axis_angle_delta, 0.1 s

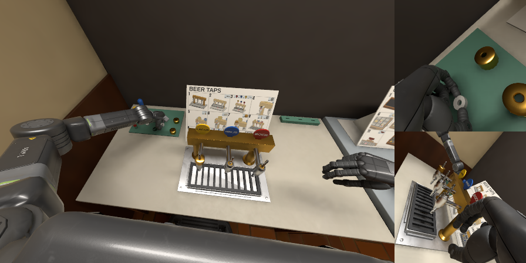R 251 -387 222, 14 38 -91, 31 86 40, 26, tips 15 26 124, 24 67 126, 7 68 126, -10 40 66, -21 39 60. L 564 285 4, 0 0 -100, -100 5 0, 9, tips 18 -29 106, 18 -63 107, 6 -44 65, -10 -42 57, -22 -42 52. Base. Head 7 52. Camera 74 8 627, 60 7 -80, 12 -99 0

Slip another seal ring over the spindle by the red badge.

right position: 0.0 0.0 0.0; gripper: 2.6; thumb: 0.0 -0.1 0.0; index: 0.0 -0.1 0.0; middle: 0.0 0.0 0.0; ring: 0.0 0.0 0.0; little: 0.0 0.0 0.0
left position: 0.0 -0.1 0.6; rotation: 0.32 0.84 -0.44 0.1; gripper: 0.0; thumb: 0.0 -0.3 -0.1; index: 0.0 0.4 -0.1; middle: 0.0 0.0 0.0; ring: 0.0 0.0 0.0; little: 0.0 0.0 0.0
head: -0.1 0.0
